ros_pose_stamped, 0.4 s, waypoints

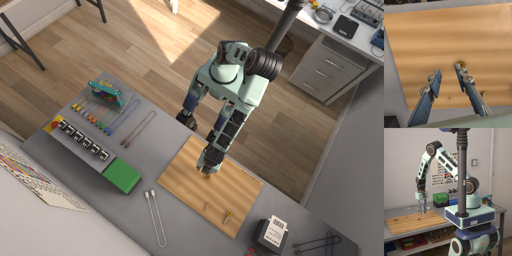R 466 193 80, 0 -1 -100, -18 98 -1, 36. Base. Camera 781 187 1173, -39 -14 -91, -56 82 11
pose: {position: {x: 0.4659, y: 0.1930, z: 0.0795}, orientation: {x: 0.089, y: -0.996, z: 0.003, w: 0.002}}
gripper: {position: 0.0357}
base: {forward: 0.0000, left: 0.0000, turn_left: 0.000}

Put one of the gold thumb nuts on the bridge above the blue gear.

pose: {position: {x: 0.4689, y: 0.2304, z: 0.0617}, orientation: {x: 0.134, y: -0.991, z: 0.002, w: -0.001}}
base: {forward: -0.0001, left: 0.0000, turn_left: 0.000}
